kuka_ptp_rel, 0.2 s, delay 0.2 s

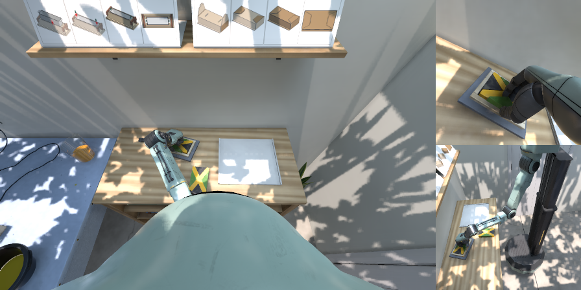R joints -31 21 79 -28 -76 51, 651 247 63, 0 0 -100, 95 -32 0, 23, tips 19 33 149, 31 75 150, 8 75 150, -13 50 72. Torso joints 772. Base. Head 0 56. Camera 101 0 891, 56 0 -83, 0 -100 0

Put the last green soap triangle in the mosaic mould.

PTP_REL {A1 0.08, A2 0.18, A3 -0.14, A4 0.03, A5 0.01, A6 -0.08}
GRIP(8.2)
